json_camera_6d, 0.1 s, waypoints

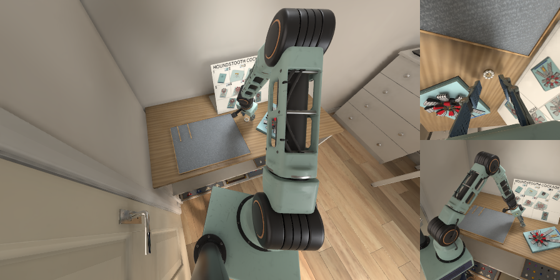R 239 -152 884, 29 17 94, -74 -59 33, 50. Base. Camera 731, 0 -52 -86
{"arm": {"position": [0.239, -0.152, 0.884], "rotation": [-0.613, 0.789, 0.044, -0.735, -0.590, 0.334], "gripper": 0.050}, "base": [0.000, 0.000, 0.000]}

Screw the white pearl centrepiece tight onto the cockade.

{"arm": {"position": [0.240, -0.153, 0.885], "rotation": [-0.710, 0.693, -0.124, -0.686, -0.639, 0.348], "gripper": 0.047}, "base": [0.000, -0.001, 0.000]}
